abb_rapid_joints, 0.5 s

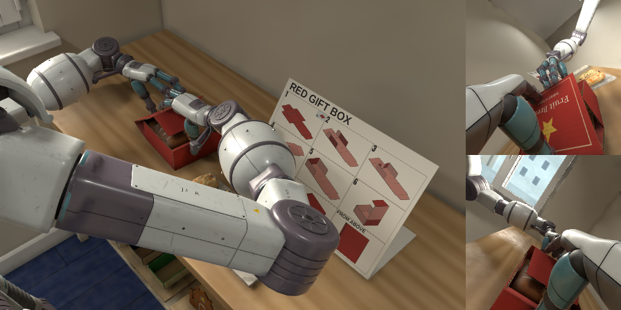R joints 60 49 -79 105 118 -25 -62, 570 3 93, 10 48 -87, 17 85 49, 119, tips 22 -21 148, 30 135 151, 5 136 152. L joints 28 24 -12 83 103 -77 -79, 638 126 69, 9 -66 -74, -9 74 -67, 119, tips 20 17 151, 30 -129 154, 6 -130 155. Torso joints 565. Base. Camera -120 -759 938, 56 46 -68, 64 -77 0
T_ROB_R: MoveAbsJ [60.3,48.7,-78.6,104.7,117.6,-25.4,-62.2], vmax, fine, tool0;
T_ROB_R: g_MoveTo 119.0;
T_ROB_R: Set_thumb [21.8,-21.4,147.9];
T_ROB_R: Set_index [29.7,134.7,150.8];
T_ROB_R: Set_middle [5.4,136.2,151.8];
T_ROB_L: MoveAbsJ [27.5,24.3,-11.6,82.6,103.5,-77.1,-79.1], vmax, fine, tool0;
T_ROB_L: g_MoveTo 119.0;
T_ROB_L: Set_thumb [20.2,17.1,150.6];
T_ROB_L: Set_index [30.0,-129.4,153.6];
T_ROB_L: Set_middle [5.9,-130.3,154.6];
Set_torso [565.1];
Set_base [0.0,0.0,0.0];

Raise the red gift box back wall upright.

T_ROB_R: MoveAbsJ [63.3,48.3,-81.8,104.9,114.0,-24.8,-57.3], vmax, fine, tool0;
T_ROB_R: Set_thumb [21.1,-18.2,149.7];
T_ROB_R: Set_index [29.7,134.1,150.5];
T_ROB_R: Set_middle [5.4,135.0,152.0];
T_ROB_L: MoveAbsJ [27.5,24.1,-12.3,84.5,102.3,-76.1,-76.9], vmax, fine, tool0;
T_ROB_L: g_MoveTo 112.3;
T_ROB_L: Set_thumb [23.0,9.4,153.0];
T_ROB_L: Set_index [30.0,-130.4,153.7];
T_ROB_L: Set_middle [5.9,-130.5,154.6];
